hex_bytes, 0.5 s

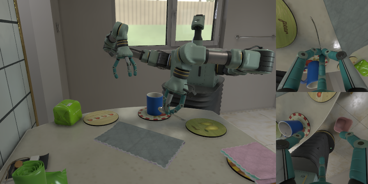R -61 223 1028, 14 97 -20, -29 23 93, 105, tips 0 -61 147, 53 30 146, -52 30 147. L 124 313 731, -25 97 2, -53 -12 -84, 1, tips 0 8 146, 7 -4 145, -8 -5 145. Camera 393, 0 30 95, 100 1 0

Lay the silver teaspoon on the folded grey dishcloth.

8008008008008008004258008008008008008008008008006A2BEE98A7C07F3815FFF80080080D80080080080D80D800
